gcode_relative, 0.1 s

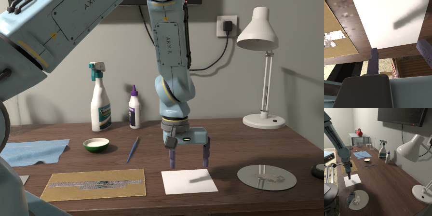R 519 -25 64, -1 1 -100, 68 -73 -1, 72. Camera -99 -473 399, 76 60 -24, 62 -79 -2

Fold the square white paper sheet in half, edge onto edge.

G91 G1 X5.3 Y4.2 Z-8.2
